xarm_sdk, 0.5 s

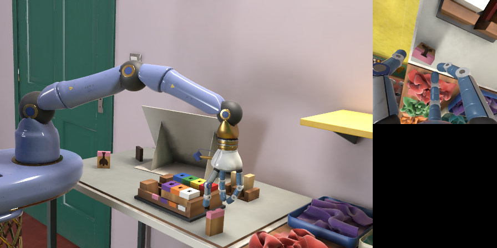R 338 -565 112, -3 -4 -100, 99 -16 -2, 49, tips 0 -71 147, 11 7 147, -11 7 147. Base. Camera -636 -1270 574, 73 65 -20, 67 -74 6
arm.set_servo_cartesian([338.2, -564.8, 112.4, -178.7, 2.7, 80.9])
arm.set_gripper_position(292)
arm.move_thumb(0.0, -70.6, 146.7)
arm.move_index(11.3, 7.0, 146.5)
arm.move_middle(-11.4, 6.9, 146.9)
base.move(0.0, 0.0, 0.0)

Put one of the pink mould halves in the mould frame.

arm.set_servo_cartesian([335.4, -564.0, 96.2, -179.0, 2.9, 80.0])
arm.set_gripper_position(295)
arm.move_index(11.2, 6.9, 146.5)
arm.move_middle(-10.9, 6.9, 146.9)
base.move(0.0, 0.2, 0.0)
